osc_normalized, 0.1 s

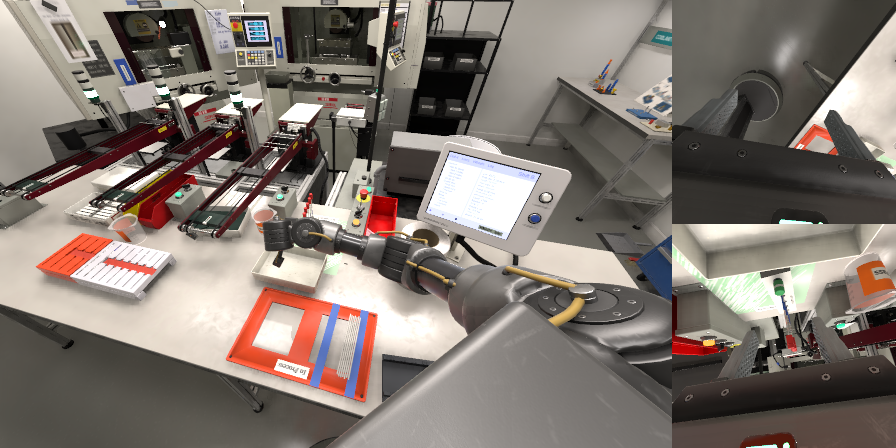R 686 -237 146, 58 -46 -67, 62 79 0, 68. L 421 402 348, 0 -1 -100, 87 -50 1, 110. Base. Camera 121 -42 730, 62 -37 -69, -51 -86 0

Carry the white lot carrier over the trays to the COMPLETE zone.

done
